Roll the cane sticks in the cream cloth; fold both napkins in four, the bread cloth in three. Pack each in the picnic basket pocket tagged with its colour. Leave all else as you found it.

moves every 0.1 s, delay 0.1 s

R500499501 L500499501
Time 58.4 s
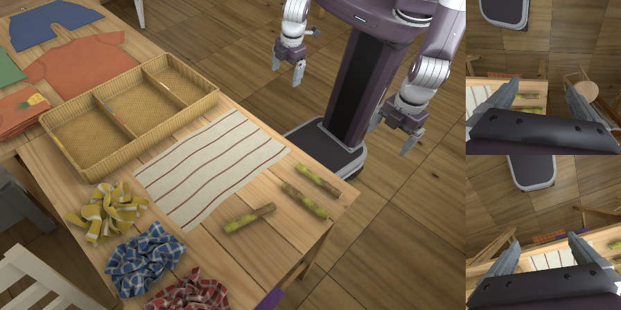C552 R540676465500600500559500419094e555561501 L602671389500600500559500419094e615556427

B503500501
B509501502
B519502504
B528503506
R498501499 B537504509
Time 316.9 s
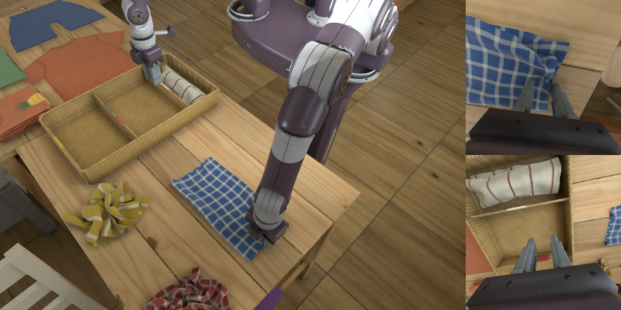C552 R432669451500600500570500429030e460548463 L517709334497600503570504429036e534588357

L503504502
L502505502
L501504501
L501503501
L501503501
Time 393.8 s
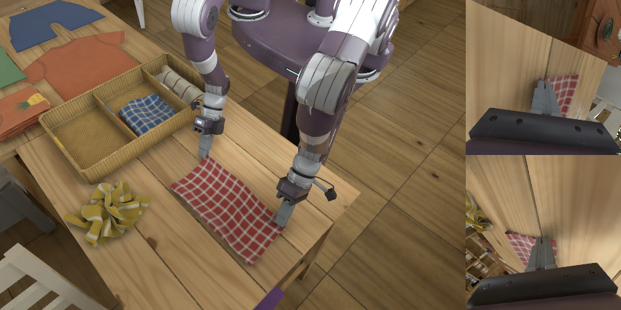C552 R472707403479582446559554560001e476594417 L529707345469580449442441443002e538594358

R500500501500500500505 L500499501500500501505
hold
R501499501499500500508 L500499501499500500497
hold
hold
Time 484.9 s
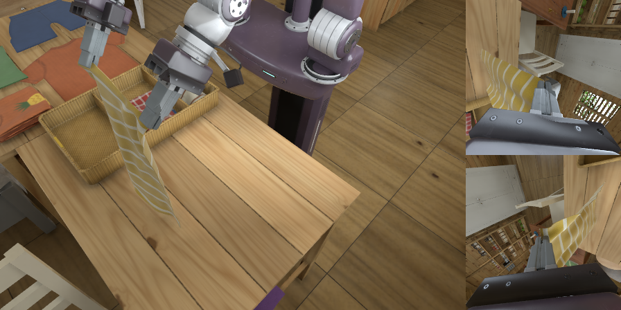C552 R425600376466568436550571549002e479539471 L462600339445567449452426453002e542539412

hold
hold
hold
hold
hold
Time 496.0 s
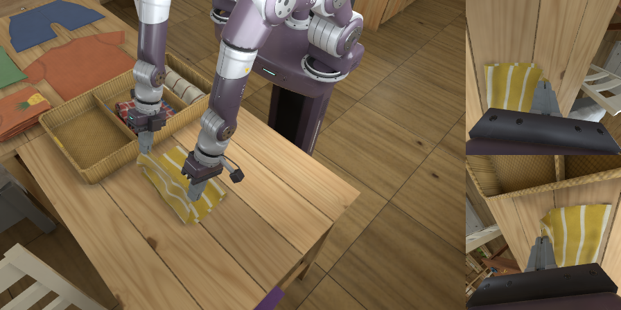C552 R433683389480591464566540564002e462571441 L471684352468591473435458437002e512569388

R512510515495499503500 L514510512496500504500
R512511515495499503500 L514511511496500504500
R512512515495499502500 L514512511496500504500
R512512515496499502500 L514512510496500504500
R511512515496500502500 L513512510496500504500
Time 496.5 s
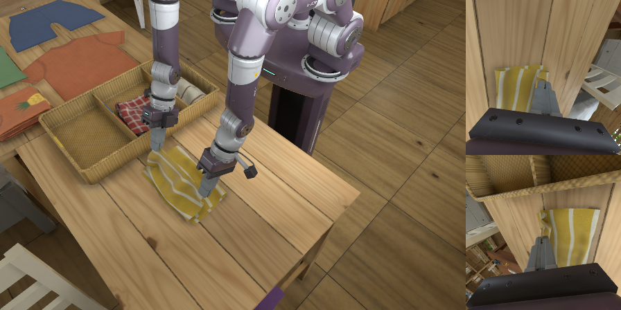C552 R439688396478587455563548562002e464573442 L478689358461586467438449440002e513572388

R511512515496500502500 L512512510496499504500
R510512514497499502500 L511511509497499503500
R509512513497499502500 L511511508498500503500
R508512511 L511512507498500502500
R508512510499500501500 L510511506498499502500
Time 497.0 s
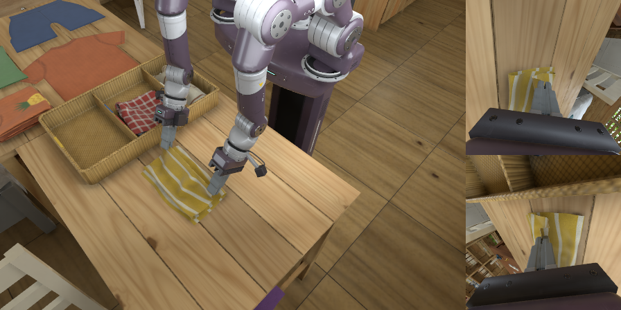C552 R445695402476582449560554559002e464579441 L482695363455581463442442443002e511579387

R507510509499500501500 L508510505498499501500
R506509509499500501500 L507509506498499501500
R503506508499500501500 L506506504
R502504506 L505504502
hold
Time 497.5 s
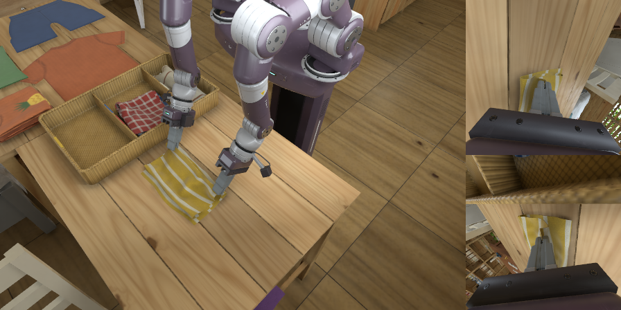C552 R448699405475581446559557558002e464584440 L485700366453579460443439445002e510585387

L503500500
hold
hold
R501501505 L503501501
R502502506 L505502502
R503503507 L506503503
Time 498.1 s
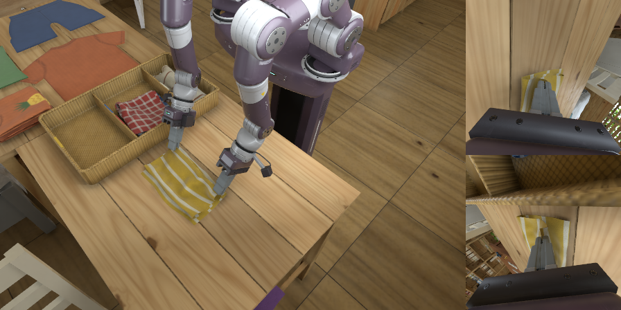C552 R448700405475581446558557558002e465585440 L486701367453579460443439445002e510586387

R505505509 L507504503
R505505510 L507505504
R505505510 L508505504
R505504508 L507504503
R503502507 L505503502
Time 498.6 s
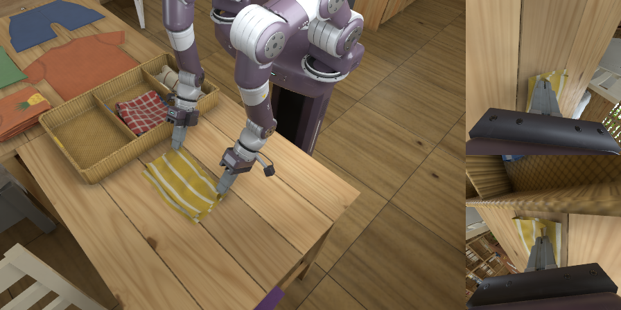C552 R451702408475581446558557558002e465587439 L488703369453579461443439445002e510589387

L504502501
R500501504
hold
hold
R500500504500500500514 L503499499499500500514
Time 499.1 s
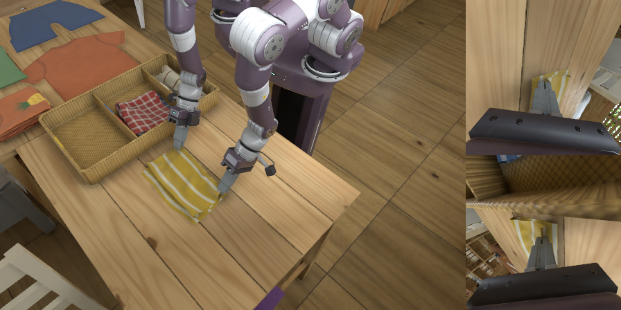C552 R451703409475581446558557558002e465588439 L489704370453579461443439445002e509590387

R500500504500500500505 L503499499499500500505
R501499502500500500508 L502499500500499500497
hold
hold
hold
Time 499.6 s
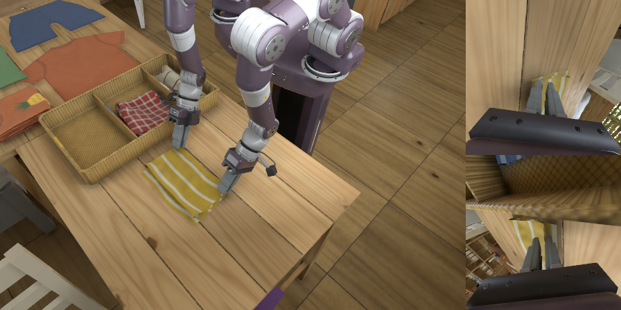C552 R451703410475581446559557558012e465587440 L489704369453579460444439445012e510590387

R501499501500500500509 L500499501500500500510
L501499501
R501499502 L502499502
R503498505 L504498504
R504497508 L506497506
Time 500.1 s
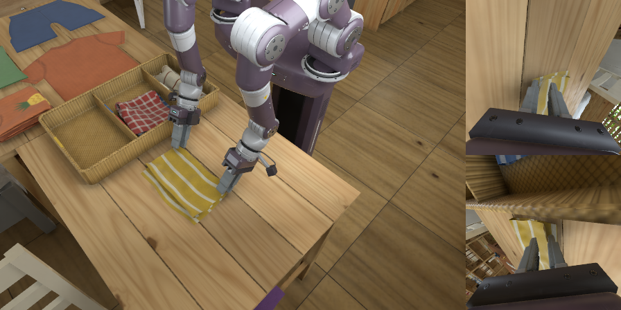C552 R451703410475581446559556558021e465587440 L489704369453579460444439445022e510590387

R506497509 L508496508
R507497510 L509496509
R507496510 L508495509
R506493509500500500515 L508494509500500500515
R506487507 L506488508
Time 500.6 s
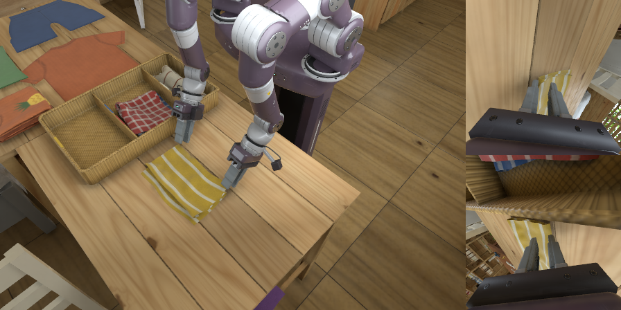C552 R454702415475581446559557558021e466586440 L493702373453579460444439444022e510589388

R506482504500500500507 L503482507499500500507
R505482502 L502482506
R503486502 L502486504
R502493501
hold
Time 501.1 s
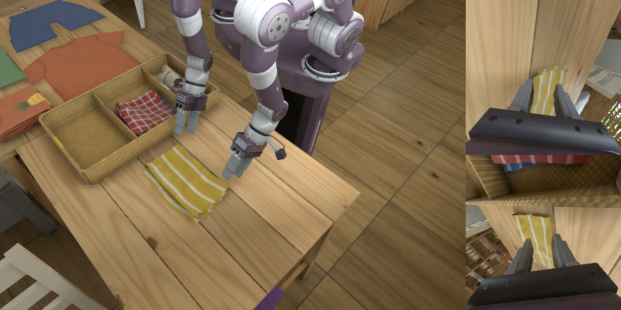C552 R457694417475581446559556558043e469579443 L495695376453579460444438445044e511581392

hold
R500499501
hold
R500499501501500499500 L500499501502501499500
R500500499503500498500 L499499501504501498500
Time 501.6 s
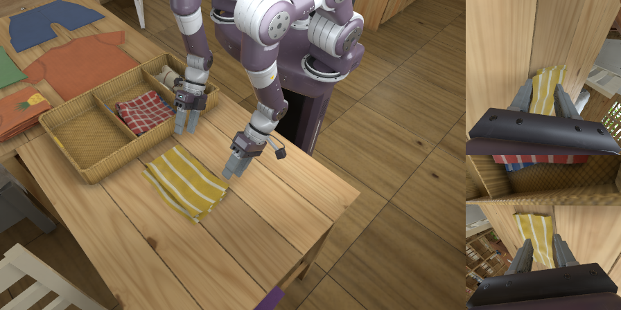C552 R457693417475581446559556558043e469578443 L495694376453579460444438445044e512581392

R499500497505500497500 L497500500505501496500
R499501496507501495500 L495501500506500494506
R499502496509502494500 L495502500508500491500
R498503496511502494500 L494503501509500490500
R498503495512502493500 L494503500509500490500
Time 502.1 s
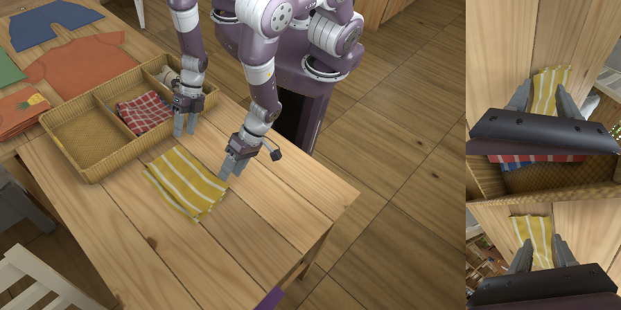C552 R456694415481588456563546563043e469575443 L493695376461586469438450440050e512576391

R498504494512502493500 L494504500509499489500
R498505495512502494500 L494505500509499489500
R498506496512502494500 L494506500508500489500
R499506496510501495500 L495506501507500490500
R499505496508500496500 L496505501506500492500
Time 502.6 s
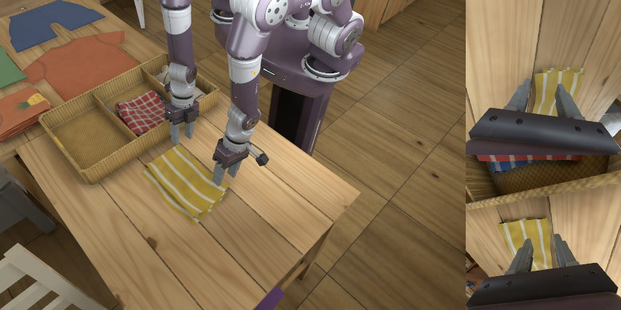C552 R455697412490597477570523568043e467574440 L490698376479596484431474433050e509574391

R499505496507500496500 L496504501505500494500
R498505497507501497500 L496505501505500494500
R499505497507501497500 L496505501505500493500
R500505498506500497500 L497504500504500494500
R500503498505500497500 L498503500503500495500
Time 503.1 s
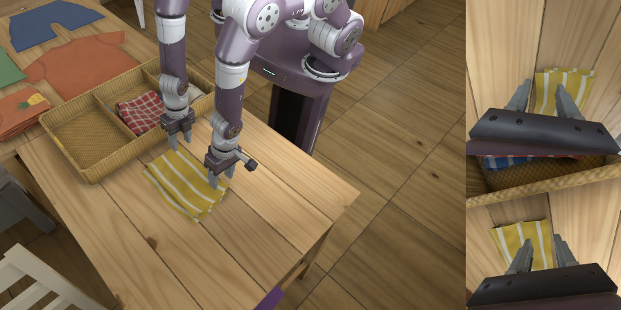C552 R454701409496600492571509569043e466578435 L487702376492600494429490431050e506577389

R499502500503500498500 L499502501502500497500
L499500501
hold
R501499501 L501499501500500500500
hold
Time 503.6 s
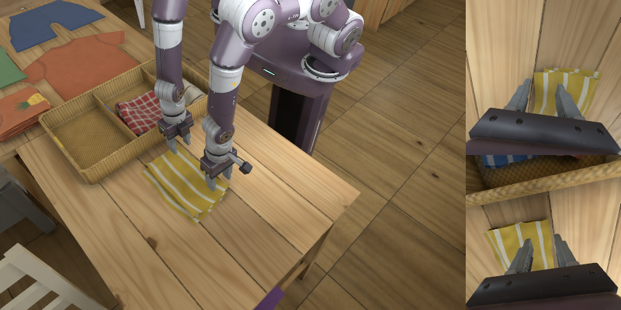C552 R453702409499600497572503570043e465580434 L486703376497600498428496430050e504578389

hold
L500500501
hold
R500500500 L500499500
L500499500
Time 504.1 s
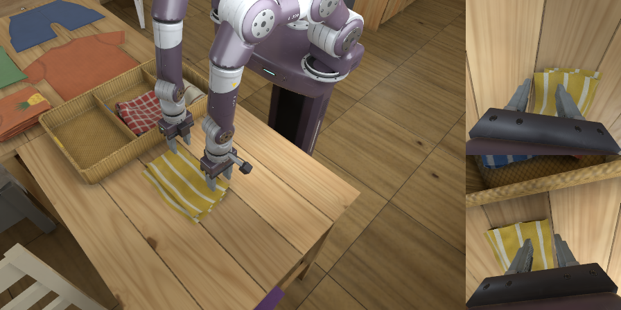C552 R454702409499600496572503570043e465580434 L486703376497600498428496430050e504578389

hold
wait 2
R501501501 L500502501
R501504501 L500505501
R500508501501500500500 L500508500
R500510500 L500510500
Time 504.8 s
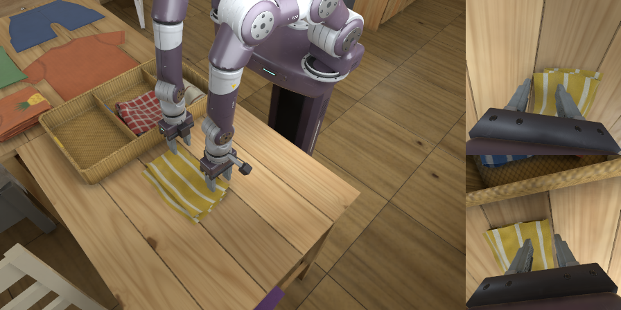C552 R454703409499600497572503570043e465581434 L486704376497600498428496430050e504580389

R500511500500500501500 L500511500
R500510501 L500510500
R500508500 L500508500
R501506500 L500506500
R501505501 L500505501
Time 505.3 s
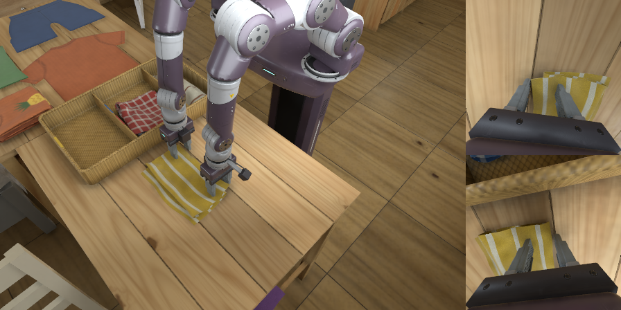C552 R453709408498600497571503570043e464586432 L486710375497600498428496430050e502585387

R500504501 L500503501
R500503501 L501503501500500499500
L500504501
L500504501
hold
